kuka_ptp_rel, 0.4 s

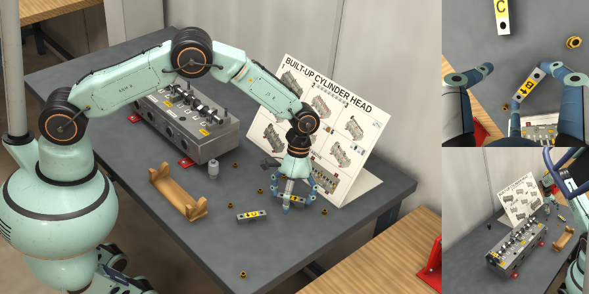R joints 37 49 74 -11 56 -62, 416 -407 852, -22 -14 -97, 82 51 -26, 90, tips 0 -50 147, 48 28 146, -46 27 146. Torso joints 265. Base. Camera -476 -1208 1988, 49 61 -62, 79 -62 1

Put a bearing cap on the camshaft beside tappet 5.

PTP_REL {A1 -1.47, A2 -9.01, A3 4.65, A4 0.32, A5 4.18, A6 -0.34}
GRIP(74.7)
SET_index({index_x -3.6, index_y -1.4, index_z 0.1})
SET_middle({middle_x 1.1, middle_y -0.9, middle_z 0.0})
